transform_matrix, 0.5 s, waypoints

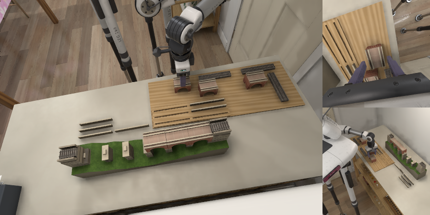R 550 -48 81, 1 0 -100, -89 45 -1, 60. Base. Camera 932 -302 670, -46 16 -87, 52 85 -12
matrix: -0.454 -0.891 0.007 0.550 -0.891 0.454 0.001 -0.048 -0.004 -0.006 -1.000 0.081; gripper: 0.060
base: 0.000 0.000 0.000

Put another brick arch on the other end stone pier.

matrix: -0.461 -0.887 0.007 0.551 -0.887 0.461 0.002 -0.048 -0.005 -0.005 -1.000 0.049
